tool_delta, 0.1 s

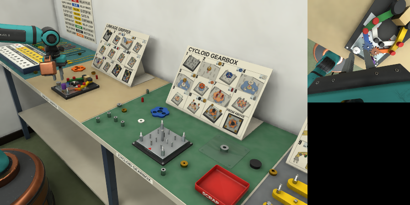R -515 574 1261, 0 100 0, 100 0 6, 28. Base. Camera 1498, 0 50 87, 100 0 0

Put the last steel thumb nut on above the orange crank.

R472549491500500473500 B500500500
